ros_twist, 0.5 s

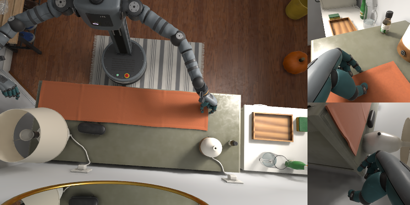R 545 -473 76, 65 -16 -74, 25 97 0, 31, tips 15 15 125, 15 78 125, 6 44 74, -10 40 66, -22 39 59. L 549 631 14, 58 -8 -81, -7 -100 5, 17, tips 16 -24 124, 16 -69 124, 6 -44 72, -10 -40 64, -21 -39 58. Camera 697 312 1259, -14 1 -99, -7 100 2

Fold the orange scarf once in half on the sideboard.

right_twist: {linear: {x: 0.000, y: 0.000, z: 0.000}, angular: {x: 0.00, y: 0.00, z: 0.00}}
right_gripper: {position: 0.032}
right_thumb: {thumb_x: 0.000, thumb_y: 0.000, thumb_z: 0.000}
right_index: {index_x: 0.000, index_y: 0.000, index_z: 0.000}
right_middle: {middle_x: 0.000, middle_y: 0.000, middle_z: 0.000}
right_ring: {ring_x: 0.000, ring_y: 0.000, ring_z: 0.000}
right_little: {little_x: 0.000, little_y: 0.000, little_z: 0.000}
left_twist: {linear: {x: -0.001, y: -0.012, z: 0.000}, angular: {x: 0.00, y: 0.00, z: 0.00}}
left_gripper: {position: 0.000}
left_thumb: {thumb_x: -0.001, thumb_y: -0.012, thumb_z: 0.001}
left_index: {index_x: 0.000, index_y: 0.012, index_z: 0.000}
left_middle: {middle_x: 0.000, middle_y: 0.000, middle_z: -0.009}
left_ring: {ring_x: 0.000, ring_y: 0.000, ring_z: -0.010}
left_little: {little_x: 0.000, little_y: 0.000, little_z: -0.007}
